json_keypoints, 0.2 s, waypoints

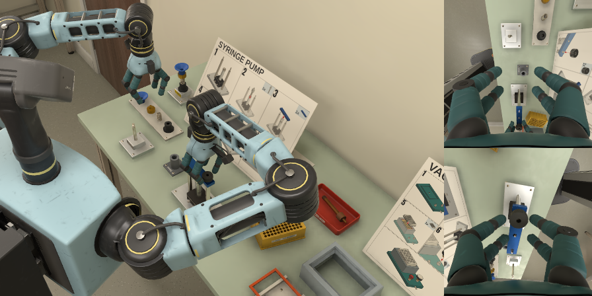R 408 -103 164, 1 8 -100, -99 17 0, 35, tips 19 -26 131, 19 26 131, -19 23 131, -19 -23 130. L 497 149 250, 0 3 -100, 94 -35 -1, 49, tips 19 33 131, 19 -33 131, -19 -33 131, -19 33 131. Base. Camera -255 -612 1069, 59 40 -70, 56 -83 0
{"right": {"points": [406.4, -112.4, 284.1, 435.0, -107.6, 164.4, 381.0, -98.2, 164.5], "thumb": [18.7, -25.5, 130.8], "index": [18.6, 25.5, 131.1], "middle": [-18.6, 23.5, 130.5], "ring": [-18.6, -23.4, 130.3]}, "left": {"points": [496.5, 145.7, 370.3, 529.2, 137.1, 250.1, 464.5, 161.2, 250.6], "thumb": [18.7, 32.6, 130.8], "index": [18.6, -32.6, 130.7], "middle": [-18.6, -32.9, 131.0], "ring": [-18.6, 32.5, 131.0]}, "base": [0.0, 0.0, 0.000]}

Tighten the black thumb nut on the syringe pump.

{"right": {"points": [401.7, -113.2, 284.1, 421.2, -92.4, 164.5, 372.6, -116.2, 164.6], "thumb": [18.8, -25.3, 130.8], "middle": [-18.6, 25.2, 131.5], "ring": [-18.6, -24.8, 131.1]}, "left": {"points": [496.4, 145.6, 370.5, 529.4, 136.9, 250.3, 464.1, 161.3, 250.8], "thumb": [18.7, 33.4, 130.8], "index": [18.6, -32.9, 130.8], "middle": [-18.6, -33.7, 131.0], "ring": [-18.6, 33.6, 131.1]}, "base": [-0.1, 0.0, 0.000]}
